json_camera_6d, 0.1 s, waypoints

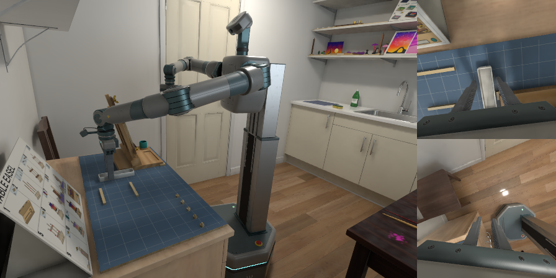R -270 -212 1613, -5 95 31, 100 4 5, 30. L -445 154 1040, -5 95 31, -52 -29 81, 58. Base. Camera 1324, 5 -95 -31
{"right": {"position": [-0.270, -0.212, 1.613], "rotation": [-0.040, -0.312, 0.949, 0.998, 0.037, 0.054], "gripper": 0.030}, "left": {"position": [-0.445, 0.154, 1.040], "rotation": [-0.855, 0.118, -0.506, -0.517, -0.291, 0.805], "gripper": 0.058}, "base": [0.000, 0.000, 0.000]}

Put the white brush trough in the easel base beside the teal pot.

{"right": {"position": [-0.270, -0.212, 1.612], "rotation": [-0.042, -0.307, 0.951, 0.998, 0.031, 0.053], "gripper": 0.030}, "left": {"position": [-0.446, 0.160, 1.042], "rotation": [-0.857, 0.118, -0.502, -0.513, -0.282, 0.810], "gripper": 0.058}, "base": [-0.001, 0.000, 0.000]}
